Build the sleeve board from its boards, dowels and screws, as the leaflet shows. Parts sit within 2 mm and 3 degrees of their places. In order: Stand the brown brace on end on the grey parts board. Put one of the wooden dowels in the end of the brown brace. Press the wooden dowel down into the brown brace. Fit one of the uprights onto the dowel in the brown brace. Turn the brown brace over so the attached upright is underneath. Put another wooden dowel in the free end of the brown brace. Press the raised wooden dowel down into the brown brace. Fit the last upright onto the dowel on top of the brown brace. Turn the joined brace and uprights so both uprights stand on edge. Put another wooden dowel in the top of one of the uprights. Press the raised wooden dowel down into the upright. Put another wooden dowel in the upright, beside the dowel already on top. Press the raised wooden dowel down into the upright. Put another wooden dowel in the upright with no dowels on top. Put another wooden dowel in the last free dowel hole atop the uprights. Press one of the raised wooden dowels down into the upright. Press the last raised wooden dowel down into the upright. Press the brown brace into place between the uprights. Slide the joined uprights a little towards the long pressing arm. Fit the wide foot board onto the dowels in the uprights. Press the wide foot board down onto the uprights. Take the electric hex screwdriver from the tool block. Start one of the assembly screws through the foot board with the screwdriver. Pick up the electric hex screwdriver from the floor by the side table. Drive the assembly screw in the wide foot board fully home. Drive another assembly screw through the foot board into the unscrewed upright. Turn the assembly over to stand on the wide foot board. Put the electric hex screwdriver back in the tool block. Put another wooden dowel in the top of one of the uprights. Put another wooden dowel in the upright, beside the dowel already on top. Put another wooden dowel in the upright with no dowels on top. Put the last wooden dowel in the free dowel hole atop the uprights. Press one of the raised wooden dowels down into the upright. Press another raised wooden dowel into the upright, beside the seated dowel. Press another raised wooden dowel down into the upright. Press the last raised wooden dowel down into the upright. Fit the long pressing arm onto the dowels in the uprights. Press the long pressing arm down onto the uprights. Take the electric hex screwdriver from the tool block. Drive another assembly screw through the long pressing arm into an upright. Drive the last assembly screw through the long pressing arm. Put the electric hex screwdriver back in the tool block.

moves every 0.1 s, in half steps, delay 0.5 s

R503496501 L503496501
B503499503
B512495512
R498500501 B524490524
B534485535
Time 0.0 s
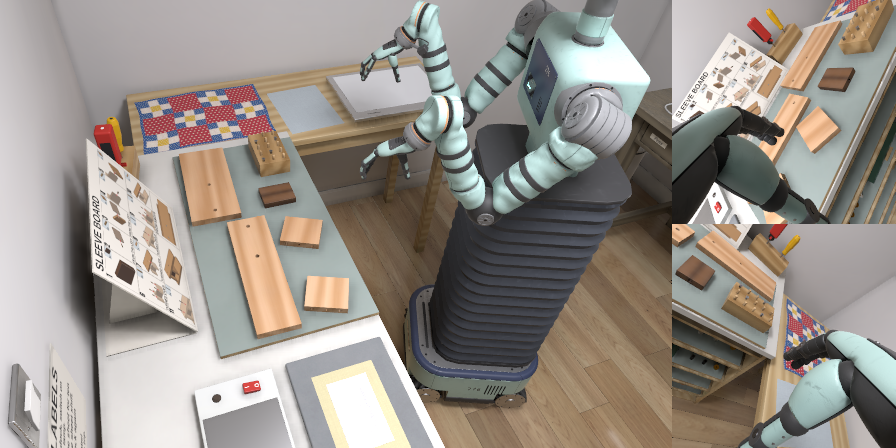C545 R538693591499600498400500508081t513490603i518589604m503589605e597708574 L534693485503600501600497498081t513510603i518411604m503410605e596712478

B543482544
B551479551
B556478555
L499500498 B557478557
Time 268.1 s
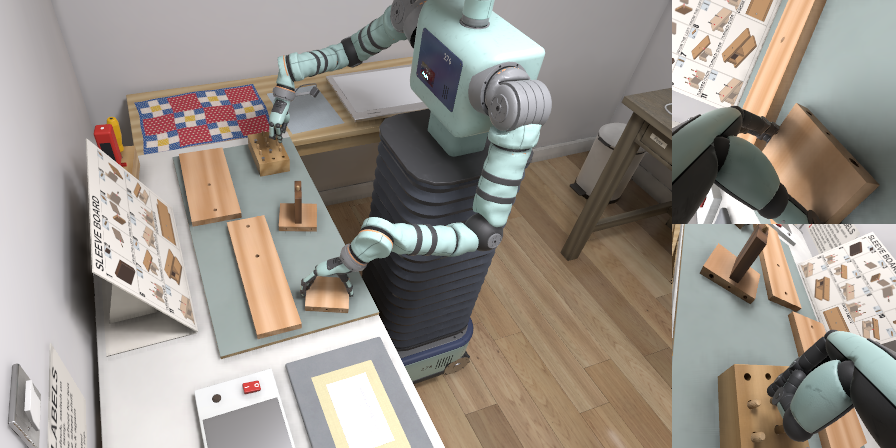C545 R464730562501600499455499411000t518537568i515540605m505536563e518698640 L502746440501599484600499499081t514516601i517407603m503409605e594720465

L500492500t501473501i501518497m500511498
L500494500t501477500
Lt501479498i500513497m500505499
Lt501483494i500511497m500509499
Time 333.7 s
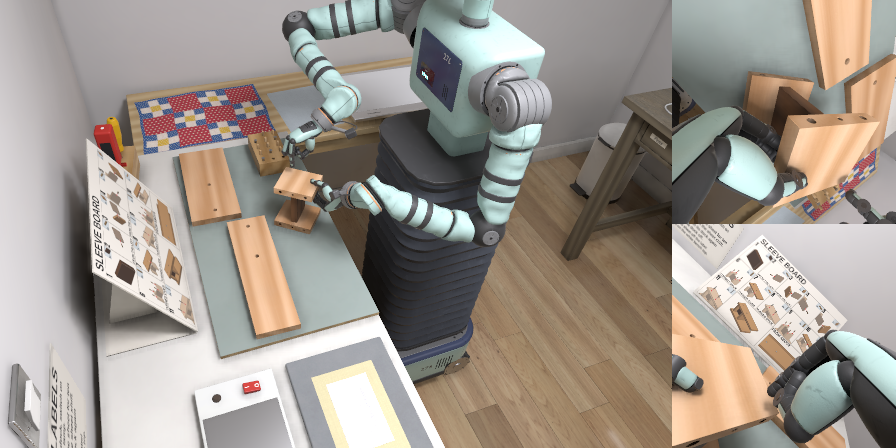C545 R480713510475594476413467464000t517537567i515540604m505536562e479664593 L492722499431489571512401497012t513473604i517449605m504449605e597721469

R502506503
R501506502
R501506502
R501504502
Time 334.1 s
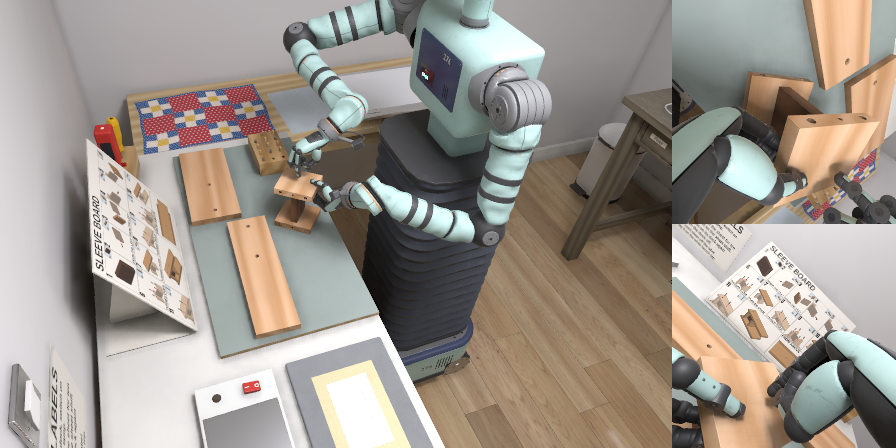C545 R483715505475594476413467464000t517537567i515540604m505536562e480666587 L492722499431489571512401497012t513473604i517449605m504449605e597721469

R504506502i499503501 L503498501
R502508503 L503500501
R500510504 L502500503
R500514504 L501502502
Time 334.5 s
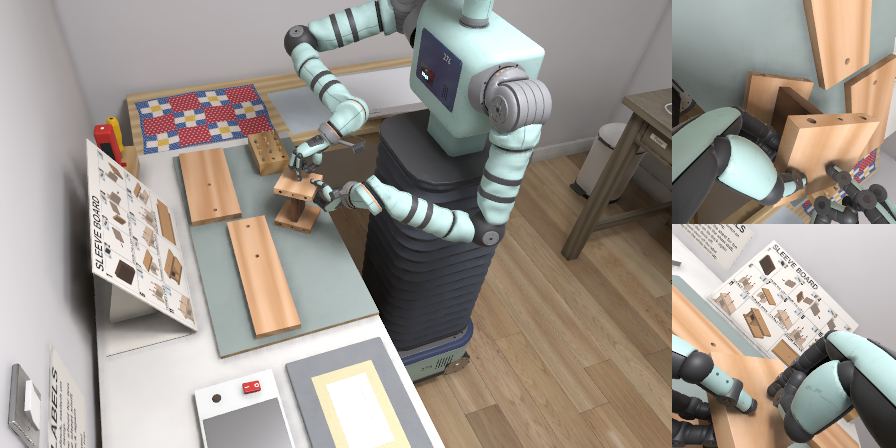C545 R483717505475594475413467464000t517537567i515540604m505536562e481668587 L492722499431489571512401497012t513473604i517449605m504449605e597721469

R499516503 L501502502
R498516504 L501502502
R499516505i499501500
R500518504 L501500502
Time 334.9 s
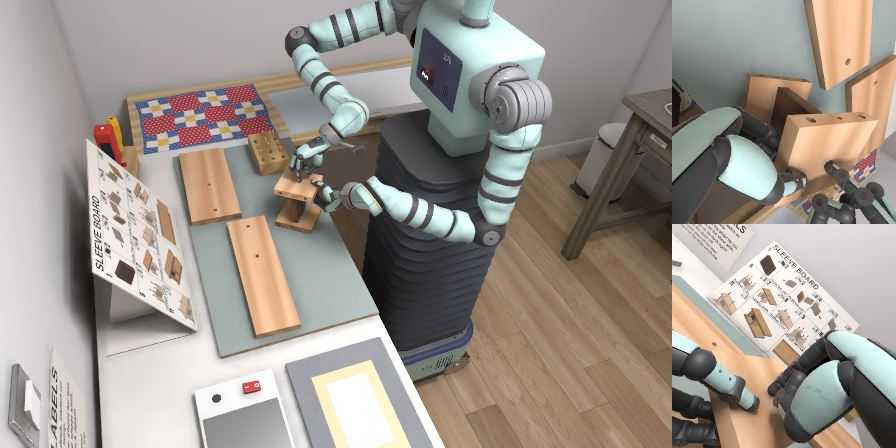C545 R483718505475593475413467464000t517537567i514541605m505536562e481668587 L492723499431489571513401497012t514473604i517449605m504449605e597721470

hold
Ri500497499
R498516504
hold
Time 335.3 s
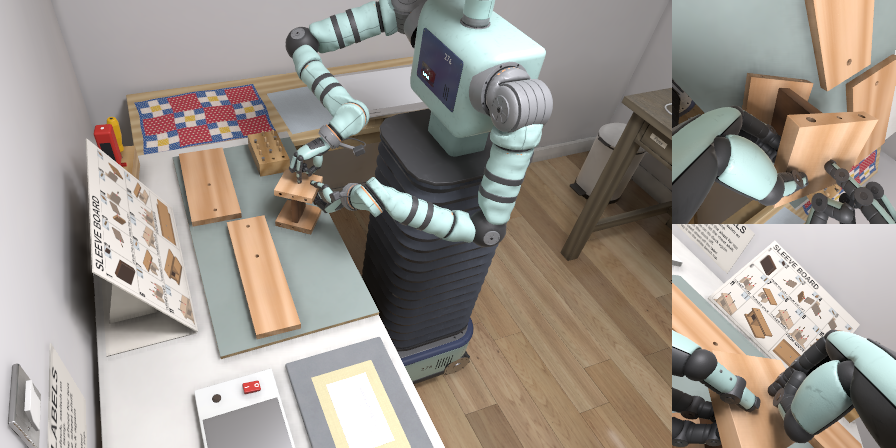C545 R483719505474593475413466464000t517537567i514541605m505536562e481669587 L492723499431489571513401497012t514473604i517449605m504449604e597721470

Ri500497499 Lt500472487i499524489m500507497
Ri500501500
Ri500500499
Ri500499499
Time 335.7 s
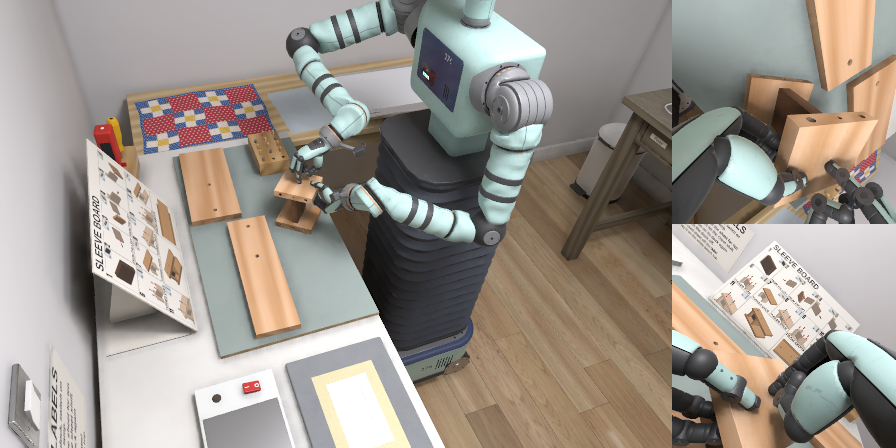C545 R483719505474593474413466464000t517537567i514541604m505536562e481669587 L492724499431489571513401497012t514473604i517449605m504449604e597721470

Ri501495498
Ri501493498
R500516504i501492497
Ri501491497
Ri502491496 L499498503
Ri501493497 L498498504499500503500
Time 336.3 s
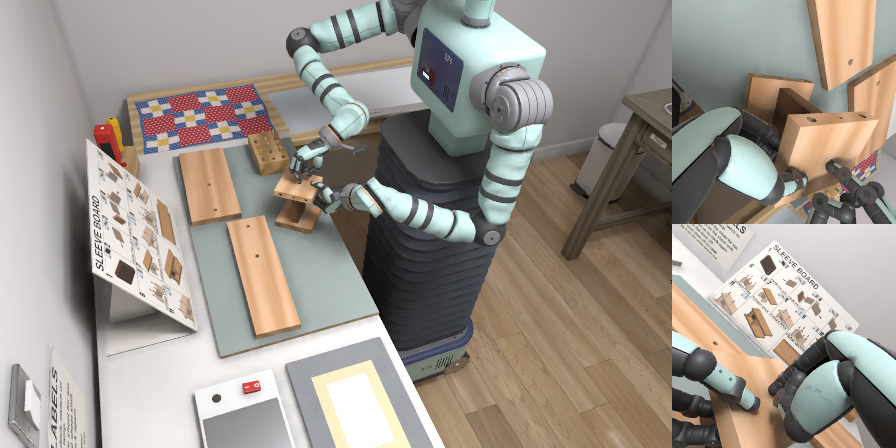C545 R483719505474593474413466464000t517537567i515541604m505536562e481669587 L492724499431489571512401497012t514473604i519449606m504449604e597721470

Ri502491496
hold
hold
Ri499491495
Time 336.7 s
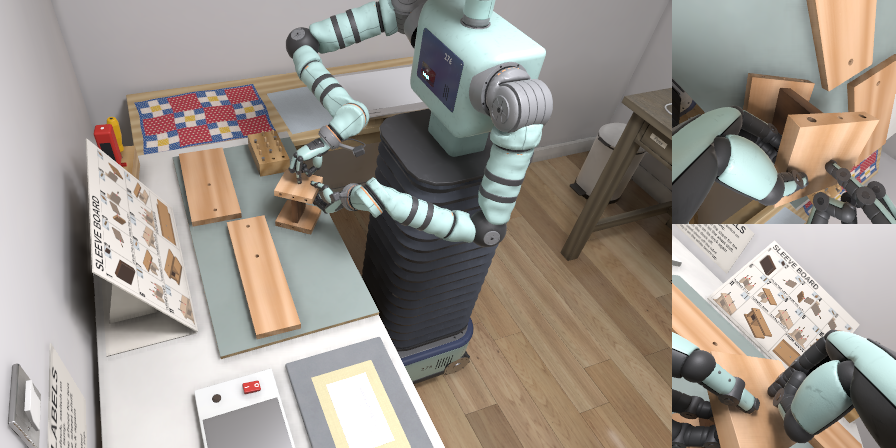C545 R483719505474593475413466464000t517537567i515539604m505536562e481669587 L492724499431489571513401497012t514474604i519449606m504449604e597721470

R504514500i498491495
R504508500i499491495e498496497
R501494506i502490495 L498496501
R503476510499500498500
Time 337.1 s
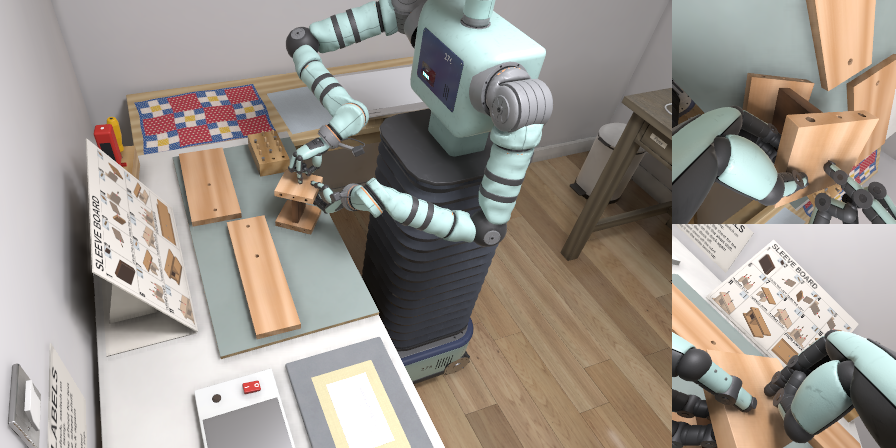C545 R483719506474593475413466464000t517537567i519537603m505536562e481669588 L492724499431489571513401497012t514474604i519449606m504449604e598721470

R502466515489502497500i500500501
R505476527480506493500i498506504
R507488535474510492500i499507503e502510550
R508498537472510491500
